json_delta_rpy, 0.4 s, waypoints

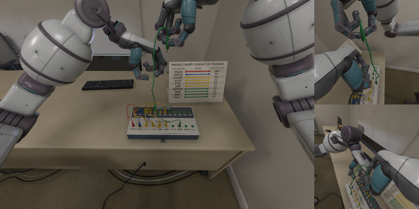R 612 -32 504, -19 29 -94, 77 64 5, 0, tips 24 44 133, 28 70 135, 9 56 79. L 603 19 389, -33 -19 -92, -50 87 0, 10, tips 24 -36 134, 26 -80 135, 9 -54 92. Base. Head 0 45. Camera 225 0 629, 71 0 -71, 0 -100 0

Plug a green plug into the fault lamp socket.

{"right": {"position": {"x": 0.0, "y": 0.0, "z": 0.1}, "thumb": {"thumb_x": 2.3, "thumb_y": 10.8, "thumb_z": -4.5}, "index": {"index_x": 1.7, "index_y": -10.3, "index_z": -5.7}, "middle": {"middle_x": 0.0, "middle_y": 0.1, "middle_z": 0.0}}, "left": {"position": {"x": 0.0, "y": 0.0, "z": -1.0}, "grip": 0.10, "thumb": {"thumb_x": 0.1, "thumb_y": 0.6, "thumb_z": -0.6}, "index": {"index_x": 0.0, "index_y": -0.2, "index_z": 0.4}, "middle": {"middle_x": -0.7, "middle_y": -1.0, "middle_z": 1.3}}, "base": {"forward": -0.1, "left": 0.0, "turn_left": 0.0}}
